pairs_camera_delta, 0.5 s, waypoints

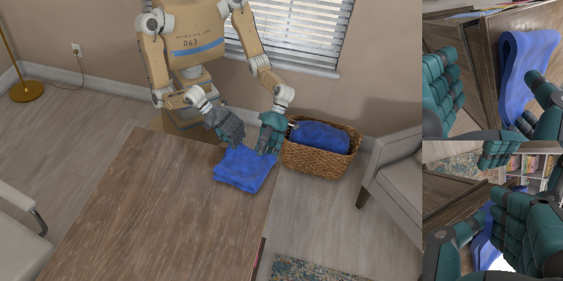R 108 -4 1788, 68 71 18, 53 -32 -78, 0, tips 0 -20 180, 43 6 184, 14 6 184, -14 6 184, -43 6 184. L 235 43 1796, -32 94 10, -32 -1 -95, 104, tips 0 66 181, 43 -64 184, 14 -64 184, -14 -64 184, -43 -64 184. Camera 2145, 0 -68 -73

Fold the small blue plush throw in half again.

R: position x=+0 y=-4 z=-17 rotation rx=+0.1 ry=-1.0 rz=-0.9 grip=-1 thumb thumb_x=+0 thumb_y=+19 thumb_z=-7 index index_x=+0 index_y=-8 index_z=-3 middle middle_x=+0 middle_y=-8 middle_z=-3 ring ring_x=+0 ring_y=-8 ring_z=-3 little little_x=+0 little_y=-8 little_z=-3 | L: position x=+0 y=+0 z=+0 grip=+1 thumb thumb_x=+0 thumb_y=+1 thumb_z=+0 index index_x=+0 index_y=+0 index_z=+0 middle middle_x=+0 middle_y=+0 middle_z=+0 ring ring_x=+0 ring_y=+0 ring_z=+0 little little_x=+0 little_y=+0 little_z=+0
